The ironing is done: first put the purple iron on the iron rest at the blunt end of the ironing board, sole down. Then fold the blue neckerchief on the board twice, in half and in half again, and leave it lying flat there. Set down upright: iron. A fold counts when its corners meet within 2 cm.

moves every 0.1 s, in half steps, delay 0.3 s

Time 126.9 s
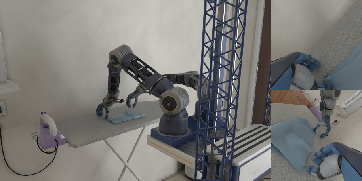C515 R493647695484598492413483454015t513526605i517553606m503553605r489553602e594593679 L446653663493599508566510426046t512490604i517431606m503431605r490431602e480544591

R498518491506496495500
R499514493
R500510497502500499500
R500508497e496514501
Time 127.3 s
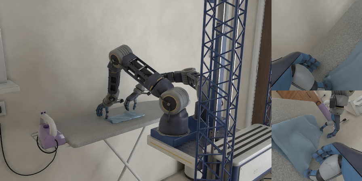C515 R492651692493600502414495448034t513516605i518562606m503563605r489563602e590589679 L446653663493599508566510426046t512490604i517431606m503431605r490431602e481544591

R502506499e500514500
R502504499
Rt500501500i500499500m500499500r500496500
R504504499t501510498i500494499m500497499r500494500
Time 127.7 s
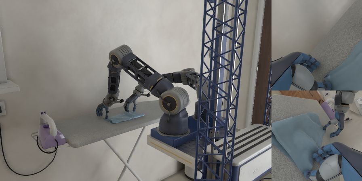C515 R491653691494600503415497448034t513516605i518563606m503563605r489563602e589591679 L446653663493599508566510426046t513490604i517431606m503431605r490431602e480544591

R507504499t502522495i500488497m500494498
R506504498498500501500t504538484i499479493m500489496r500497500
R506502498t507545470i499472487m501484494r500497500
R507498499t505531478i500479490m501486495r500495500
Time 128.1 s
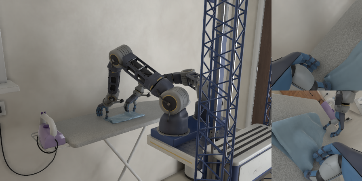C515 R492654692494600503414497448028t513519604i518559605m503561605r489559602e590591679 L446653663493599508566510426046t513490604i517431606m503431605r490431602e480544591

R509498498t505521487i500480491m500492498r500495500
R507498499500500503500t504514492i499480492m500496500r500495500
R507498499t503509496i500482494m500497501r500495500
R507498499t503507497i500483494r500495500
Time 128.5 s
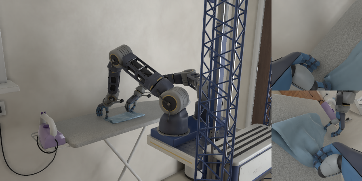C515 R493654691494600502414496448000t513546595i517551603m504547600r489555602e591591679 L446653663493599508566510426046t513490604i517431606m503431605r490431602e480544591

R507500499t501502500i499487496m500499501r500496500
Rt501497502i499490497m500500501r500496500
Rt500495503i498493498m500501501
Rt500493504i499494498m500502501
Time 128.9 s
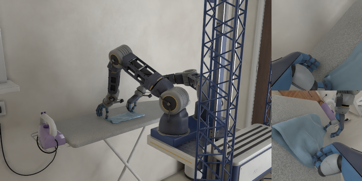C515 R494654691493600502414495448000t513546597i518550605m504546602r489548603e593592679 L446653663493599508566510426046t513490604i517431606m503431605r490431602e480544591

R503500500500500500500t500491505i499495499m500503502
Rt500491504i499496499
R502500499t500494503
Rt500496501r500499500
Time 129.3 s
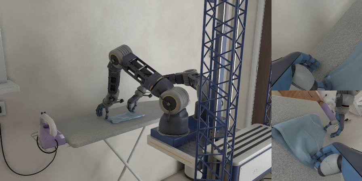C515 R495654691493600502415494448000t513542600i518550605m504546603r489545603e593592679 L446653663493599508566510426046t513490604i517431606m503431605r490431602e480544591

Rt500497501i500499500
hold
R500496497t500497501
R500494497t500497501i501500500
R499494496t500495501i500503500m500503500r500504500
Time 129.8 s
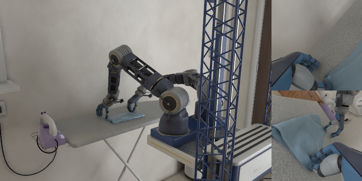C515 R495654692492600502414494448000t513535603i517547605m504548605r489544603e593592679 L446653663493599508566510426046t513490604i517431606m503431605r490431602e480544591

R499494496t500492501i500506500m500506500r500509500
R497494497t500491501i500508501m500507501r500512500
R497494497t500493500i500507500m500506500r500510500
R499492496i500504500m500503500
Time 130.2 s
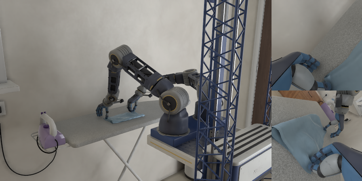C515 R494653691493600502414495448006t512531604i518549605m504550605r489546602e593591679 L446653663493599508566510426046t513490604i517431606m503431605r490431602e480544591

R499486496t500497500i500503500m500502500r500503500
R500478497
R500472497t500497500i500502500m500502500r500502500
R502470499
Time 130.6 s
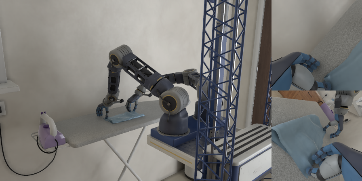C515 R494652691493600502415495448021t512523604i518556605m504556605r489557602e593590679 L446653663493599508566510426046t513490604i517431606m503431605r490431602e480544591

R500472500
R500482500
hold
Lt500503501
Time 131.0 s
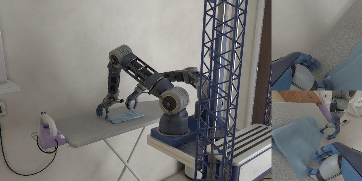C515 R494647691493600502415495448025t512520604i518558605m504558605r489559603e593587679 L446653663493599508566510426046t513490604i517431606m503431605r490431602e480544591

hold
R502502499497500500500i500501500m500501500r500501500
R504516505493498495500
R505528509489496493500
R504530507489496493500
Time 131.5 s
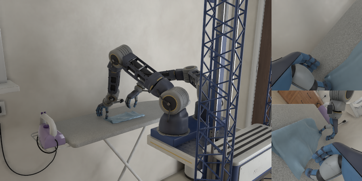C515 R494645691493600501414494448026t512520604i518559605m504559605r489559603e593586679 L446653663493599508566510426046t513490605i517431606m503431605r490431602e480544591

R503524503492498494500
R502516499 Lt501503499
R502512499
R502508499500500500500
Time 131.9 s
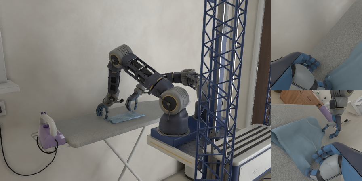C515 R494651692497600494416494447027t512520604i518559605m504559605r489560603e589591679 L446652663493599508566510426046t512490605i517431606m503431605r490431602e480544591

R500504500t500501500r500494500
R497502497t501505500i500498500m500499500
R496502495501500502500t501509498i500495499m500497499
R496502493505500503500t501512498i500494499 Lt500502500
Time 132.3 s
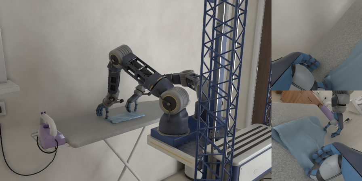C515 R495654692498600493415495447027t513520604i518560605m504559605r489559603e588593679 L446653663493599508566510426046t513490604i517431606m503431605r490431602e480544591

R496500493507500505500i500495499m500497499r500499500
R498498494508500506500t500506499m500497500r500498500
R498496494511502507500t500504499i500497500m500497500e515500503
R498496494t500503499r500497500
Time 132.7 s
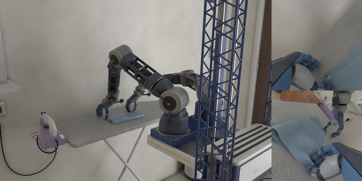C515 R493654692497600496416495447013t514529603i518554604m504556604r489554603e588592679 L446653663493599508566510426046t513490604i517431606m503431605r490431602e480544591

R498494494503500503500t500503500i500497500m500498500
R496494495t500503500m500498500r500497500
R497496497501500502500i500498500m500497500 Lt500502501
Rt500503499i500497499r500497500
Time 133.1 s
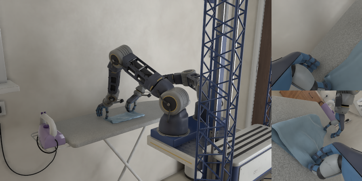C515 R493653691493600501415495447006t514534602i518551604m504553604r489551603e591592679 L446653663493599508566510426046t513490604i517431606m503431605r490431602e481544591

Rm500497499
Rm500498500
hold
R500492497t500502500r500499500
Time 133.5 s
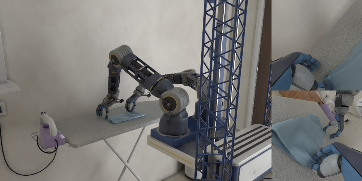C515 R492653691493600501415494447001t514536602i518548604m504551604r489548603e591592679 L446653663493599508566510426046t513490605i517431606m503431605r490431602e481544591

R499486496i500498500m500499500 Lt500503500
R498480494
R496480493t500503499i500497499r500499500
R494480490i500496499m500498500r500498500
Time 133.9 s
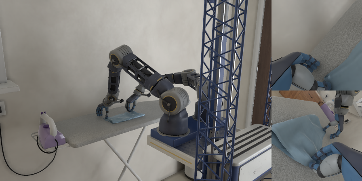C515 R492652691493600501415494447000t514536602i518548604m504549604r489547603e591591679 L446653663493599507566510426046t513490605i517431606m503431605r490431602e481544591

R491482486
R489486483
R489490483t500504499i499496499 Lt500503499
R494492487
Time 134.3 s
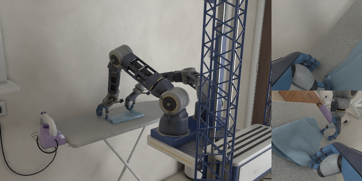C515 R490648689493600501415494447000t514536602i518548604m504547604r489545603e590588679 L446653663493599507566510426046t513490605i517431606m503431605r490431602e481544591

R498496491
R499498496m500499500r500499500
Rt500505499i500495499
hold
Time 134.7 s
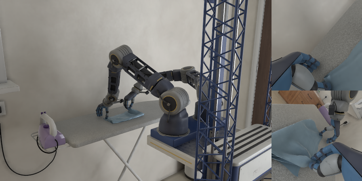C515 R489647686493600501415494447000t513536602i517548604m504547604r489545603e589587679 L446653663493599507566510426046t513490604i517431606m503431605r490431602e481544591

Rt500506498m500499499r500499500 Lt500502501
Ri500494498m500498499r500498500
R503500500
R508502504
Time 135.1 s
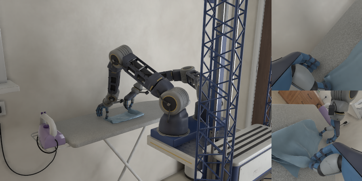C515 R488647686493600501415494447000t513536603i518548605m504546604r489544603e589587679 L446653663493599508566510426047t513490604i517431606m503431605r490431602e481544591

R511504507
R512508508t501506498
R512514508
R511516507
